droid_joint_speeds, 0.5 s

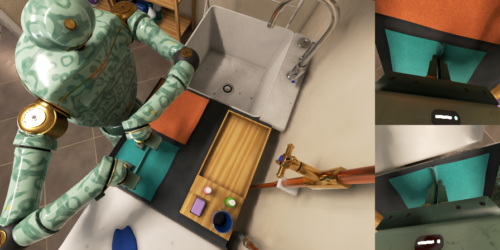R joints 92 70 -75 136 130 -119 18, 386 -278 15, -1 -1 -100, -100 4 1, 4. L joints 104 -10 -89 91 125 -111 45, 389 -128 15, 1 0 -100, 100 -4 1, 4. Torso joints 202. Base. Camera 622 -226 745, -18 30 -94, 90 44 -3

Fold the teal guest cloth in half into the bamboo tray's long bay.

[0.50, -0.17, 0.02, -0.15, 0.56, -0.33, 0.25, 0.96, 0.33, 0.07, 0.17, -0.05, 0.37, -0.21, 0.03, 0.96, 0.001, 0.000, 0.000, 0.000]
